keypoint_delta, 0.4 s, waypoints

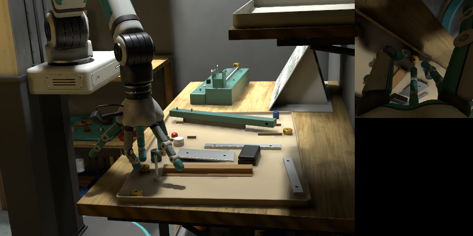R -101 405 1045, 0 100 0, 47 0 88, 37, tips 0 -26 146, 113 -37 129, 15 21 147, -16 21 146, -113 -36 130. Base. Camera 438, -2 29 96, 100 6 0

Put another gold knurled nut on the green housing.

R500514500498499495502499503t500500500i500500500m500500500r500500500l500500500 B500500500
